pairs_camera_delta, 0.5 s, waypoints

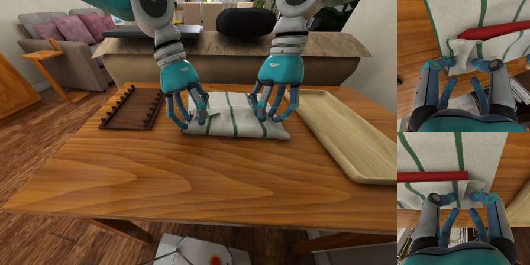R 169 -44 327, -2 86 50, 66 39 -64, 32, tips 0 -23 124, 23 0 123, 0 23 123, -23 0 123. L -12 -34 327, 32 84 44, 77 -50 40, 43, tips 0 28 123, 28 0 123, 0 -28 123, -28 0 124. Base. Head 10 45. Camera 981, 0 -71 -71

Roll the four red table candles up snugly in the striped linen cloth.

R: position x=+0 y=-3 z=+4 rotation rx=-0.7 ry=-0.1 rz=+0.2 grip=-18 thumb thumb_x=+0 thumb_y=+8 thumb_z=-5 index index_x=-12 index_y=+0 index_z=-5 middle middle_x=+0 middle_y=-13 middle_z=-5 ring ring_x=+13 ring_y=+0 ring_z=-5 | L: position x=+1 y=-5 z=+4 rotation rx=+0.2 ry=-0.6 rz=+0.7 grip=-13 thumb thumb_x=+0 thumb_y=-6 thumb_z=-1 index index_x=-7 index_y=+0 index_z=-2 middle middle_x=+0 middle_y=+7 middle_z=-2 ring ring_x=+6 ring_y=+0 ring_z=-2 | base forward=+0 left=+0 turn_left=+0.0 | head pan=-0.4 tilt=-0.1
